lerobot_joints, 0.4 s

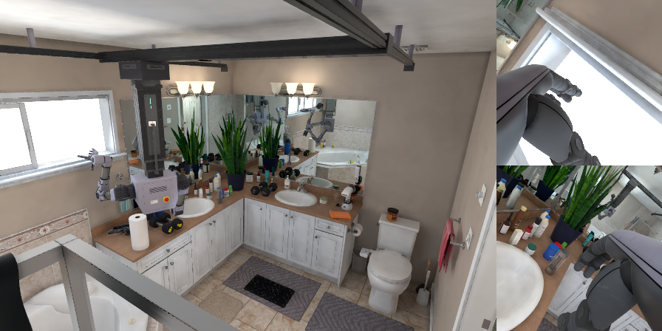R joints 22 -1 124 -49 -100 29, 454 -399 1250, 19 -32 -93, 48 -80 37, 60, tips 15 9 124, 24 84 125, 5 85 125, -14 85 122, -36 85 110. L joints 66 16 132 5 -108 -95, 493 401 1630, 69 71 14, -73 67 17, 96, tips 15 12 123, 26 -103 125, 5 -106 125, -16 -106 122, -40 -102 103. Torso joints 692. Base. Camera -2001 472 2222, 80 -52 -29, -54 -84 1
{"right_j1.pos": 22.0, "right_j2.pos": -0.8, "right_j3.pos": 124.1, "right_j4.pos": -49.1, "right_j5.pos": -100.5, "right_j6.pos": 28.6, "right_grip.pos": 63, "right_thumb_x.pos": 15.2, "right_thumb_y.pos": 9.0, "right_thumb_z.pos": 124.4, "right_index_x.pos": 23.9, "right_index_y.pos": 84.4, "right_index_z.pos": 125.0, "right_middle_x.pos": 5.0, "right_middle_y.pos": 84.6, "right_middle_z.pos": 125.3, "right_ring_x.pos": -14.2, "right_ring_y.pos": 84.9, "right_ring_z.pos": 121.8, "right_little_x.pos": -36.0, "right_little_y.pos": 84.9, "right_little_z.pos": 109.6, "left_j1.pos": 65.9, "left_j2.pos": 15.9, "left_j3.pos": 132.1, "left_j4.pos": 4.9, "left_j5.pos": -108.1, "left_j6.pos": -94.7, "left_grip.pos": 100, "left_thumb_x.pos": 15.0, "left_thumb_y.pos": 12.3, "left_thumb_z.pos": 123.0, "left_index_x.pos": 25.7, "left_index_y.pos": -102.9, "left_index_z.pos": 125.3, "left_middle_x.pos": 5.0, "left_middle_y.pos": -105.8, "left_middle_z.pos": 125.4, "left_ring_x.pos": -16.1, "left_ring_y.pos": -106.2, "left_ring_z.pos": 121.7, "left_little_x.pos": -39.7, "left_little_y.pos": -102.0, "left_little_z.pos": 103.2, "t1.pos": 692.4, "forward.pos": 0.0, "left.pos": 0.0, "turn_left.pos": 0.0}

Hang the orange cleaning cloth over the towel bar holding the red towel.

{"right_j1.pos": 22.1, "right_j2.pos": -0.6, "right_j3.pos": 124.2, "right_j4.pos": -48.9, "right_j5.pos": -100.5, "right_j6.pos": 28.7, "right_grip.pos": 63, "right_thumb_x.pos": 15.3, "right_thumb_y.pos": 8.7, "right_thumb_z.pos": 124.4, "right_index_x.pos": 23.9, "right_index_y.pos": 84.2, "right_index_z.pos": 124.5, "right_middle_x.pos": 5.0, "right_middle_y.pos": 84.5, "right_middle_z.pos": 125.3, "right_ring_x.pos": -14.3, "right_ring_y.pos": 84.7, "right_ring_z.pos": 121.8, "right_little_x.pos": -36.4, "right_little_y.pos": 85.5, "right_little_z.pos": 109.9, "left_j1.pos": 66.0, "left_j2.pos": 15.7, "left_j3.pos": 132.1, "left_j4.pos": 4.8, "left_j5.pos": -108.1, "left_j6.pos": -94.8, "left_grip.pos": 100, "left_thumb_x.pos": 15.0, "left_thumb_y.pos": 11.9, "left_thumb_z.pos": 123.1, "left_index_x.pos": 26.4, "left_index_y.pos": -105.4, "left_index_z.pos": 124.3, "left_middle_x.pos": 5.0, "left_middle_y.pos": -105.5, "left_middle_z.pos": 125.3, "left_ring_x.pos": -16.0, "left_ring_y.pos": -106.3, "left_ring_z.pos": 121.7, "left_little_x.pos": -39.7, "left_little_y.pos": -102.0, "left_little_z.pos": 103.2, "t1.pos": 692.4, "forward.pos": 7.5, "left.pos": -32.5, "turn_left.pos": -1.8}
